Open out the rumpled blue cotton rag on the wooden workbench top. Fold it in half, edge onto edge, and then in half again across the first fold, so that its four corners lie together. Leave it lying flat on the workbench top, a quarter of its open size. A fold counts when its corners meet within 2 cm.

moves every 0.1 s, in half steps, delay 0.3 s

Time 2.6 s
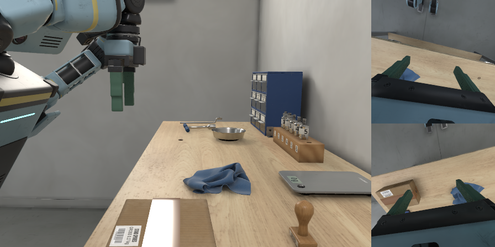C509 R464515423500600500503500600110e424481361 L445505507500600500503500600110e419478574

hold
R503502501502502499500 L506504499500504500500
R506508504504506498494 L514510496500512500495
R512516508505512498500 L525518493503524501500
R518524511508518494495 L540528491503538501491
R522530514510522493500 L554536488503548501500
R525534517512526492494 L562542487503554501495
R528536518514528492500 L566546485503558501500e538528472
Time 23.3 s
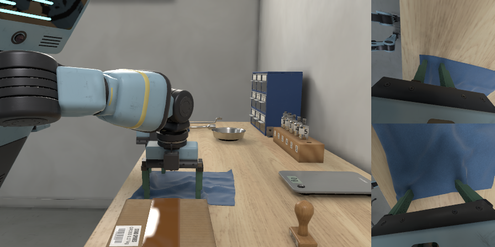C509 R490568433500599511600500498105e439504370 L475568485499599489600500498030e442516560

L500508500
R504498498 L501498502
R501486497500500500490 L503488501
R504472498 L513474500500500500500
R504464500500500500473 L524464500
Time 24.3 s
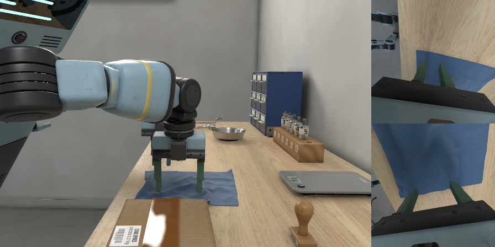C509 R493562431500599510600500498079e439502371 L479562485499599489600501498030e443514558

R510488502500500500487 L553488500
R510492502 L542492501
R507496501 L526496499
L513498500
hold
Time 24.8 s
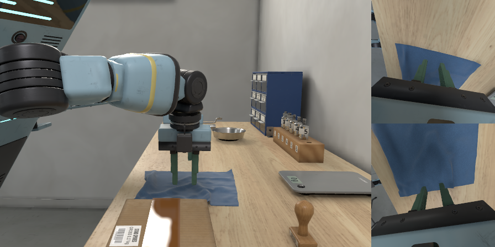C509 R496558432500599511600500498030e440501374 L495558485499600490600501498030e446511549

L500500500
hold
R500502500 L500502500
R499510498 L500510500
R498520496 L500520500500502500500
R498532496500502500500 L502532499
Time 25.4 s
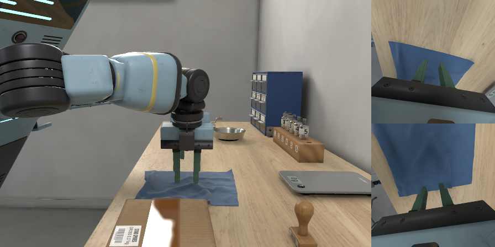C509 R497558432500599511600501498030e440501375 L499557485499600490600501498030e447511546

R498540496500504500500 L502540499499504498500
R498538496 L500540500
R498530496 L500532500
R499522498 L501520502
R500514500e502500504 L500512500
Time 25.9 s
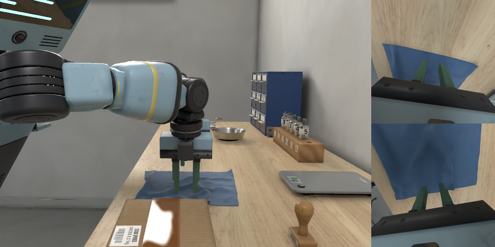C509 R497564431500599510600501496030e440503374 L499563484500599490600500496030e447515546

Le500496500
hold
R502506499500500500500
hold
hold
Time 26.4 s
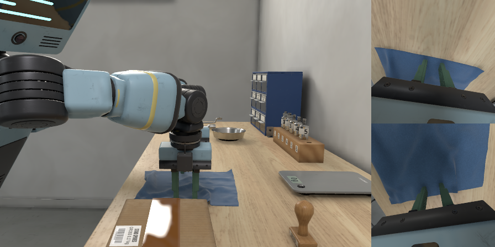C509 R496568431500599510600500496030e440505373 L499568485500599490600500496030e447517547

hold
R500506500501500502490 L501508502499500503490
R501506502
R502506504498500501490 L501508502501500502490
R500506504498500501490 L500508504
R500506504500500500492 L500508504500500500494
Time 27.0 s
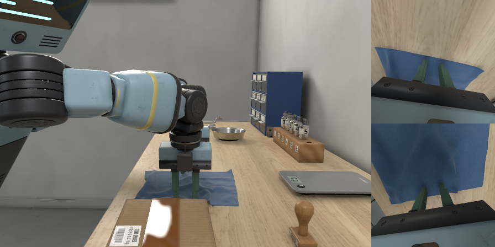C509 R497568431500599511600500496030e440505373 L499568485500599490600500496028e447517547

R500506504500500500495 L501508506500500500494
hold
R501506502501500502500
hold
hold
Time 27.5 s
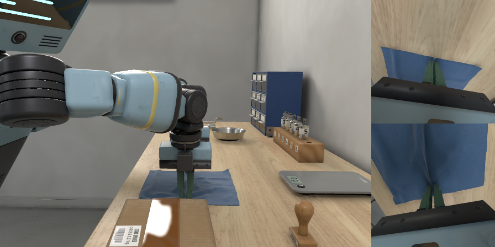C509 R497568431500599510600500496007e441505374 L499568485500599489600500495003e447517547

R504496500 L504496505
R509482500 L509482505
R516456501 L516458501
R523436503 L521438502500498500500
R530422504 L528422503
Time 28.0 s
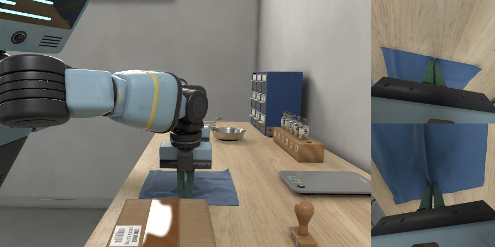C509 R497568432500599510600501496007e441505374 L499568485499599489600500495003e447517547

R537418505500498500500 L536416506502498499500
R545416508 L541414508502498499500
R544420509499498498500 L539420509500498500500
R530432508499498498500 L526432508500498500500
R511450506 L509450505
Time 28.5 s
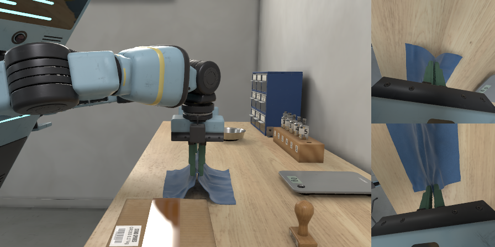C509 R503553432500599511600501496007e442499382 L505553486499599489600500496003e447509540

R486482504 L486482504e495484518
R464512503 L464512503
R447540500 L449540504
R440556499e486500427 L441558501
R437566498 L436566500
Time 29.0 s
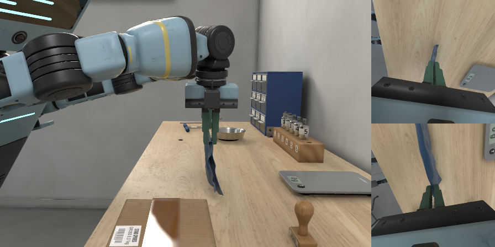C509 R509536434500599511600500498007e442495393 L510536488499599490600500498003e447501532

R436564500 L434568499e489530562
R436564500 L436564499e487526554
R438560500e496510473 L438562500e488526545
R443556500e490514465 L444558502
R449544499 L448546502
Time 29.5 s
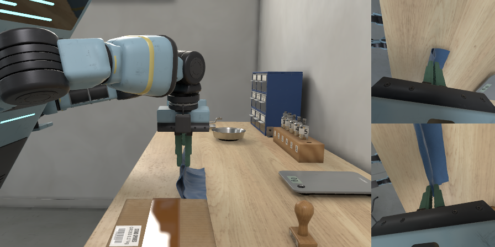C509 R494550434500599510600500498007e438496375 L495550489500600490600500498003e445508551

R456538500 L456536500
R464532499 L462534500
R476522500 L476522500
R485514500 L485512500
R491506500 L491506500
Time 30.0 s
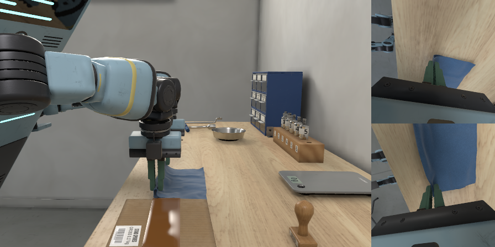C509 R480563435501599510600500498007e436499366 L481562489500600490600500498002e442514561

hold
R500500500
hold
L500500500500500500505
R497500499
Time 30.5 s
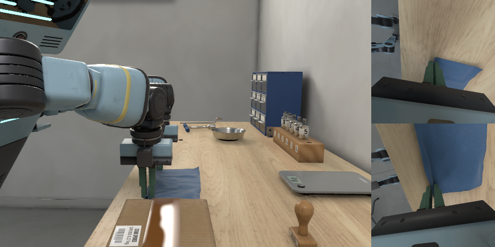C509 R475567435500599510600500497007e435500364 L476567489500600490600500498002e441515563

R494500501500498500512 L496500500500500500513
R487500500 L488498497
R479498498500500500513 L479496497498500501505
R477488497500500500500 L475488498498498501500
R475476494500496500509 L476480500500494500508
R481464482498490501500 L486472498500484500500
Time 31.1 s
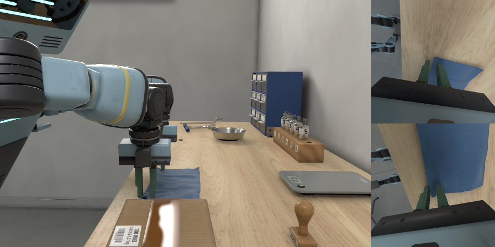C509 R474567435500599510600500498019e435500364 L475567489500600490600500498018e441515563

R489456467498484501505 L498470495501472502500
R500454452497474499500 L511474495503458503500
R505456438497466497504e472490462 L519482494503446503503
R509458432497464497500e471488465 L523488492503440503500
R510458430495464498505 L525490493503438503500
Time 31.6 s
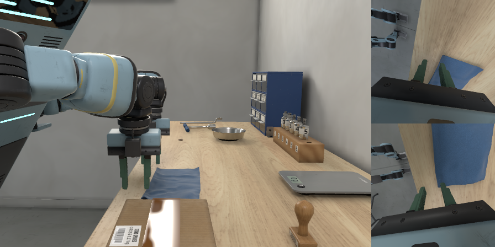C509 R469560431499600510600500505038e431497359 L471561488500599490600501510031e440513565

R511458429495462498500 L525490493503438503500e507484477
R511460429495462498504 L525490493503436503503e505478478
R511460427495462498500 L525490493503436503500
R511458427495462498505 L525490493503436503500
R511458429495462498500 L525490493503438503500
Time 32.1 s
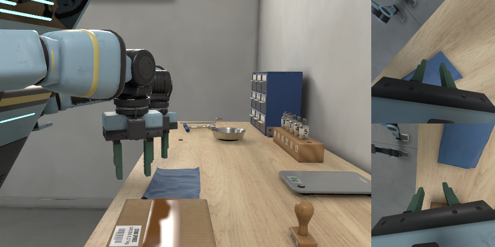C509 R470548413499600506593499537047e423495349 L477557486502600494580502560034e442509559

R511460429495462498503e477496480 L526490495503438503500
R509462434496466500500e479492483 L523490494503442501500
R508468441496470500500e483496486 L519492494503450501503
R507476457497478499500e487496491 L514496496501462502500
R505486473497486499500e494498496 L510498498501476502500
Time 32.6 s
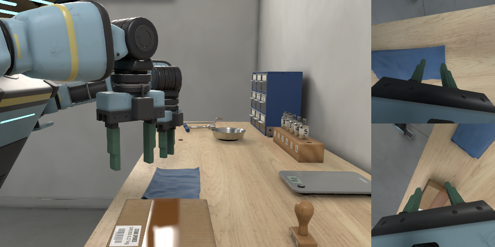C509 R473538395499600502576499565059e416495342 L483555484501600498538502593037e444505552

R503492488497492499500 L504496500500488500500
hold
L500500500
hold
hold
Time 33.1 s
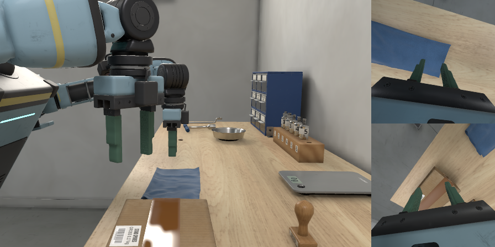C509 R474532383500600499560501580059e413494340 L487553483500600500502500600040e445504548

hold
R500506513500508500500
R498512529502518499494
R498524554502530499500
R497532574500542500488
R497540589500552500500e535492539
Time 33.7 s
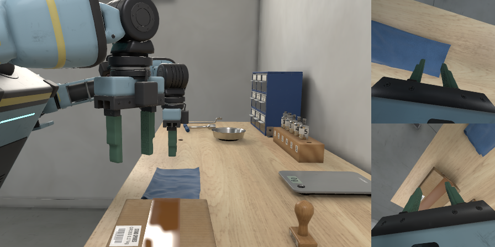C509 R474532385500600499563501577059e414494340 L487553483500600499502500600040e445504548

R497544598502558499494e536488545
R496546597502556499500
R496550592503552501496
R497552585503546501500
R498554578502540499500
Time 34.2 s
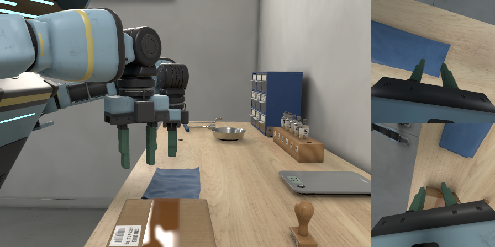C509 R474542407500600500590500543040e421492349 L487553483500600500502500600040e445504548

R498550569500534500500e531504548
R497546561500528500497e525500546
R498534545502522499500e519506533 L500500500
R497520528502514499500e511504519
R499508512e504500509
